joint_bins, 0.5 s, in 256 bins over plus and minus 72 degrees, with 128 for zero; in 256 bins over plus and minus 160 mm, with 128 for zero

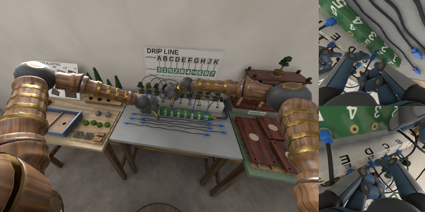R joints 22 92 -108 84 73 -32 30, 880 91 100, 48 49 -72, 52 51 69, 0, tips 0 33 125, 22 0 179, 0 -27 67, -22 0 179. L joints 43 98 -117 117 34 -57 99, 780 174 70, 69 -3 -72, -72 2 -69, 0, tips 0 -33 125, 22 0 179, 0 27 67, -23 1 179. Torso joints 230. Base. Camera 121 15 700, 72 12 -69, 16 -99 0

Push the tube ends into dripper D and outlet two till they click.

142 136 135 143 155 109 101 0 128 128 128 128 128 128 128 128 128 128 128 128 140 147 132 137 164 151 93 0 128 129 127 128 128 128 128 128 128 127 128 128 125 128 128 128
